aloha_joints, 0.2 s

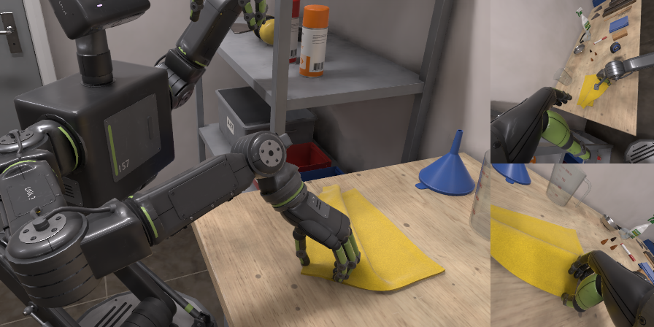R joints 97 36 -85 101 -114 75 -124, 549 -98 17, 2 1 -100, 98 20 3, 38, tips 15 20 124, 21 73 125, 4 73 125, -13 73 122, -27 76 110. L joints 148 20 -71 88 110 -115 75, 291 47 353, 0 0 -100, -100 0 0, 96, tips 15 12 123, 21 -106 124, 4 -106 125, -13 -107 122, -28 -104 102. Torso joints 275. Camera 672 -642 520, -38 78 -50, 90 44 1
[2.575, 0.354, -1.246, 1.533, 1.925, -2.012, 1.316, 1.00, 0.015, 0.012, 0.123, 0.021, -0.106, 0.124, 0.004, -0.106, 0.125, -0.013, -0.107, 0.122, -0.028, -0.104, 0.102, 1.686, 0.629, -1.476, 1.760, -1.993, 1.314, -2.166, 0.40, 0.015, 0.020, 0.124, 0.021, 0.073, 0.125, 0.004, 0.073, 0.125, -0.013, 0.073, 0.122, -0.027, 0.076, 0.110, 0.275]

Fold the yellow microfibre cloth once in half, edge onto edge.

[2.575, 0.353, -1.246, 1.533, 1.925, -2.012, 1.316, 1.00, 0.015, 0.012, 0.123, 0.021, -0.106, 0.124, 0.004, -0.106, 0.125, -0.013, -0.107, 0.122, -0.028, -0.104, 0.102, 1.683, 0.628, -1.478, 1.760, -1.998, 1.312, -2.164, 0.17, 0.015, 0.032, 0.125, 0.021, 0.062, 0.125, 0.004, 0.061, 0.125, -0.013, 0.061, 0.122, -0.027, 0.066, 0.110, 0.275]
